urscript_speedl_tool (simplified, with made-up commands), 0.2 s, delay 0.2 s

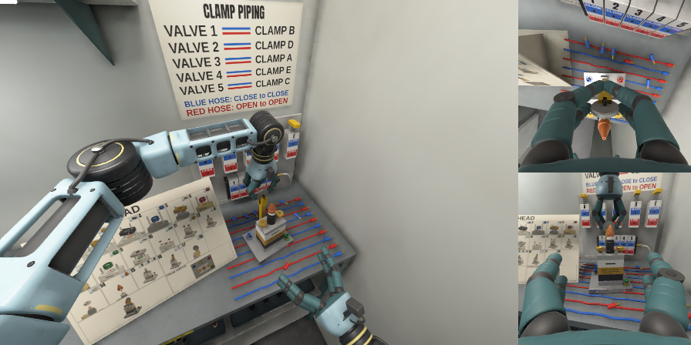R 112 465 205, -51 -7 86, 86 0 51, 112, tips 19 -66 131, 19 66 131, -19 66 131, -19 -66 131. L 0 405 422, -7 99 11, 83 0 55, 0, tips 19 5 131, 19 -6 131, -19 -27 131, -19 28 131. Base. Camera 1476, 0 62 78, 100 0 0

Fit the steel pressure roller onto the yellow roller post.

right: speedl(in_tool([0.000, 0.000, 0.000, 0.00, 0.00, 0.00]), a=5)
right: rq_move(0)
right: set_thumb([0.000, 0.000, 0.000])
right: set_index([0.000, 0.000, 0.000])
right: set_middle([0.000, 0.000, 0.000])
right: set_ring([0.000, 0.000, 0.000])
left: speedl(in_tool([-0.004, 0.000, 0.002, 0.00, 0.00, 0.00]), a=5)
left: rq_move(255)
left: set_thumb([0.000, 0.000, 0.000])
left: set_index([0.000, 0.000, 0.000])
left: set_middle([0.000, 0.000, 0.000])
left: set_ring([0.000, 0.000, 0.000])
set_base([0.000, 0.000, 0.00])
